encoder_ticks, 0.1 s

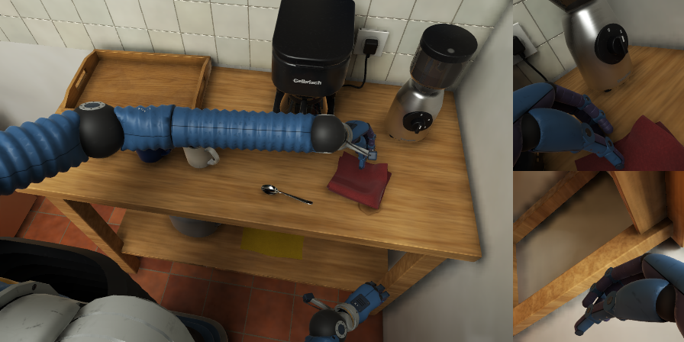R joints -35 12 22 111 -31 -37 55, 320 -635 615, 21 -37 -91, 70 -59 40, 15, tips 15 27 144, 23 56 142, 6 56 142, -11 57 138. L joints 64 -20 -88 63 27 -54 84, 617 -562 880, -3 -38 -92, -95 31 -10, 25, tips 15 -21 145, 23 -61 142, 6 -62 142, -11 -63 138. Torso joints 472. Camera 29 -385 1667, 53 11 -84, 17 -99 -2
1647,2185,2294,3315,1699,1629,2669,15,15,27,144,23,56,142,6,56,142,-11,57,138,2771,1822,1042,2759,2350,1431,3001,25,15,-21,145,23,-61,142,6,-62,142,-11,-63,138,472

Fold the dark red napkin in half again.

1647,2185,2294,3315,1699,1629,2669,15,15,26,144,23,57,142,6,56,142,-11,57,138,2775,1820,1033,2765,2275,1420,3047,26,15,-20,145,23,-62,142,6,-62,143,-11,-63,138,472
